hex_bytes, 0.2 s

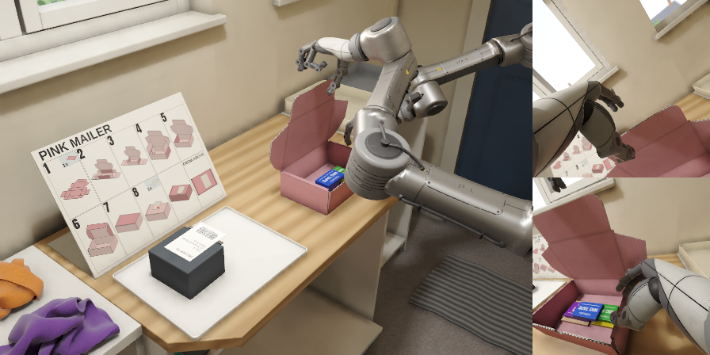R 257 695 1318, -54 66 -52, -74 -9 66, 40, tips 14 23 134, 25 79 135, 7 79 135, -10 44 72. L 129 478 1262, -34 90 27, 70 44 -57, 79, tips 11 -3 134, 25 -99 135, 7 -99 136, -11 -43 71. Base. Camera 1591, 0 52 85, 100 0 0

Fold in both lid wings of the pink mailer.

80C81380E85D8087B69DF8008008008008008008008008008008008007EF80E85D80080080068F8177AA8018008588007FA851800800800800800800800
